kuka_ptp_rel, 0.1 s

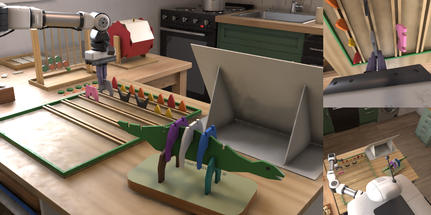R joints -45 88 97 64 88 83 75, 867 142 65, -1 0 -100, -100 9 1, 5. Torso joints 649. Base. Camera -56 -838 487, 74 56 -37, 60 -80 0

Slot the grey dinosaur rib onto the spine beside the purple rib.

PTP_REL {A1 -0.34, A2 1.22, A3 -0.65, A4 1.45, A5 -0.72, A6 1.17, A7 0.05}
GRIP(0.2)
